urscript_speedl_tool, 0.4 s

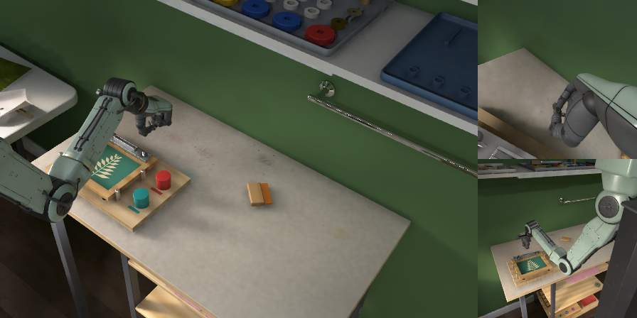R -207 1085 1251, 1 100 2, 60 -2 80, 3, tips 23 39 129, 25 69 131, 8 53 80, -14 50 71. Base. Camera 1148, 4 69 72, 100 -5 0

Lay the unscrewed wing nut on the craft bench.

speedl(in_tool([0.100, 0.153, 0.082, 0.00, 0.00, 0.00]), a=5)
rq_move(254)
set_thumb([-0.001, 0.003, -0.002])
set_index([0.001, -0.003, -0.002])
set_middle([0.000, 0.003, -0.005])
set_ring([0.000, 0.003, -0.007])
set_base([0.000, 0.000, 0.000])
